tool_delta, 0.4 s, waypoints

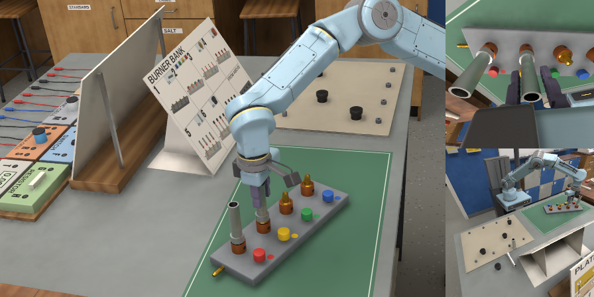R -10 749 1016, 0 100 0, 47 0 88, 31. Base. Camera 860, -6 52 85, 99 11 0

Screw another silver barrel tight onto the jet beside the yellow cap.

R494502500500500447500
